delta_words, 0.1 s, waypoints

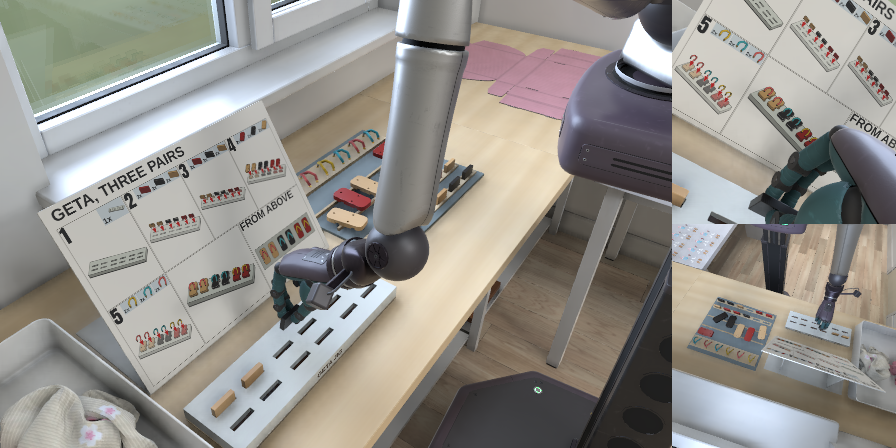R -67 617 583, -22 98 3, -75 -19 63, 3, tips 14 37 124, 23 55 126, 6 56 125, -10 43 56, -22 42 51. Base. Camera 703, 0 61 79, 100 0 0

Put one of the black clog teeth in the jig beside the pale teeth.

R left 9 down 10 near 17 tipright 1 close 3t502512496i499494498m500496498r500500500l500500500 B500500500
